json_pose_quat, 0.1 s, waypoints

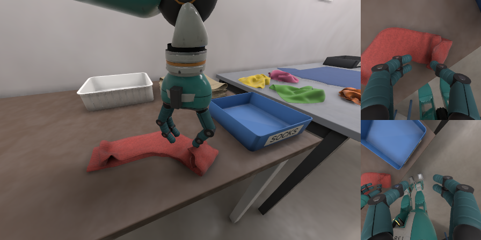R 415 -263 257, 0 1 -100, -31 -95 -1, 50, tips 0 -34 146, 12 33 147, -12 33 147. L 397 30 66, 4 -1 -100, -29 -96 0, 37, tips 0 28 145, 12 -26 147, -12 -27 147. Base. Head 8 35. Camera 195 12 257, 81 11 -57, 14 -99 0
{"right": {"position": [0.415, -0.263, 0.257], "rotation": [0.006, -0.988, 0.155, -0.002], "gripper": 0.050, "thumb": [0.000, -0.034, 0.146], "index": [0.012, 0.033, 0.147], "middle": [-0.012, 0.033, 0.147]}, "left": {"position": [0.397, 0.030, 0.066], "rotation": [0.000, 0.989, -0.149, 0.019], "gripper": 0.037, "thumb": [0.000, 0.028, 0.145], "index": [0.012, -0.026, 0.147], "middle": [-0.012, -0.027, 0.147]}, "base": [0.000, 0.000, 0.000], "head": [0.139, 0.611]}

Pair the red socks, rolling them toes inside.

{"right": {"position": [0.416, -0.293, 0.270], "rotation": [0.004, -0.988, 0.152, -0.001], "gripper": 0.053, "thumb": [0.000, -0.036, 0.146], "index": [0.012, 0.034, 0.147], "middle": [-0.012, 0.035, 0.147]}, "left": {"position": [0.396, 0.004, 0.066], "rotation": [-0.022, 0.981, -0.192, 0.019], "gripper": 0.039, "index": [0.012, -0.027, 0.147]}, "base": [0.000, 0.000, -0.001], "head": [0.134, 0.600]}
